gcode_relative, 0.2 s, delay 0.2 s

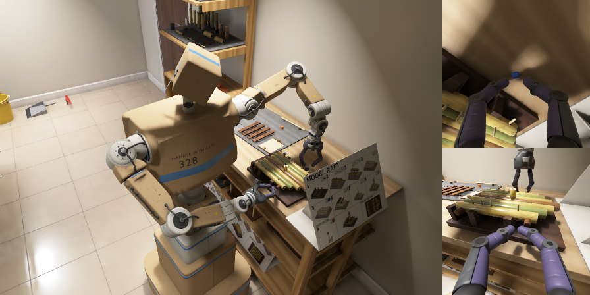R 237 272 54, -14 96 -24, 99 14 0, 3, tips 0 -10 146, 0 10 147. L 227 557 40, 3 -4 -100, 77 64 0, 25, tips 0 21 146, 0 -20 147. Base. Camera 864 -504 1010, -63 49 -60, 62 79 1

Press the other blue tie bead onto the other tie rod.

T1 G91 G1 X0.0 Y0.0 Z0.0 A0.0 B0.0 C0.0 S3.1
